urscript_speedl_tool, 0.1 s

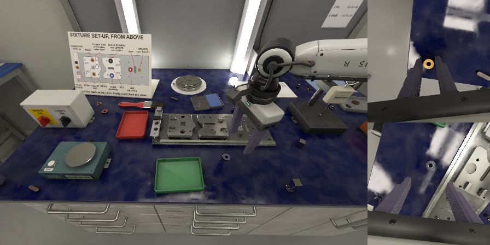R 181 383 298, 0 100 0, -28 0 96, 76. L -595 462 196, 0 100 0, 96 0 29, 28. Base. Head 0 46. Camera 484, 0 72 70, 100 0 0

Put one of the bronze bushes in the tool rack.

speedl(in_tool([0.000, 0.000, 0.000, 0.00, 0.00, 0.00]), a=5) # right
rq_move(104) # right
speedl(in_tool([0.000, 0.000, 0.000, 0.00, 0.00, 0.00]), a=5) # left
rq_move(210) # left
set_base([0.000, 0.000, 0.00])
set_head([0.00, 0.00])
